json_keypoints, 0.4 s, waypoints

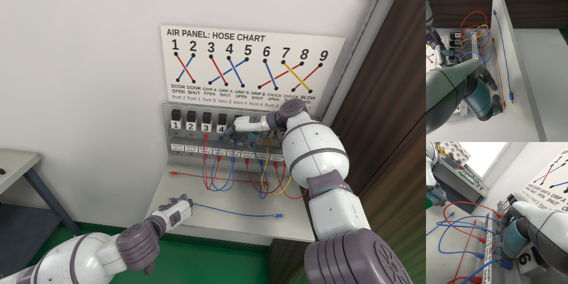R 860 95 215, 6 36 -93, -26 91 33, 0, tips 25 44 134, 27 71 136, 9 56 79. L 591 206 69, 53 65 -55, -79 60 -6, 3, tips 24 -41 133, 26 -75 135, 9 -54 93. Base. Camera 276 -102 708, 70 35 -63, 48 -88 4
{"right": {"points": [852.5, 52.7, 326.9, 862.6, 86.3, 211.7, 857.4, 104.4, 218.3], "thumb": [25.3, 44.1, 134.0], "index": [27.0, 70.7, 135.7], "middle": [8.8, 55.9, 78.6]}, "left": {"points": [527.1, 128.5, 134.4, 581.6, 213.2, 68.1, 600.0, 199.2, 69.4], "thumb": [23.6, -41.0, 133.2], "index": [26.5, -75.5, 135.2], "middle": [8.9, -53.8, 93.1]}, "base": [0.0, 0.0, 0.000]}

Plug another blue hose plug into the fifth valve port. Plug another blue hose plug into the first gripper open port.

{"right": {"points": [854.0, 52.2, 328.9, 865.0, 85.9, 213.8, 859.9, 104.2, 220.4], "thumb": [26.0, 60.7, 125.2], "index": [31.0, 53.6, 124.6], "middle": [8.8, 56.4, 78.1]}, "left": {"points": [527.8, 128.8, 133.4, 582.0, 213.6, 67.1, 600.6, 199.4, 68.4], "thumb": [23.2, -40.2, 132.9], "index": [26.1, -75.5, 135.1], "middle": [8.8, -53.9, 93.2]}, "base": [0.2, 0.0, 0.000]}
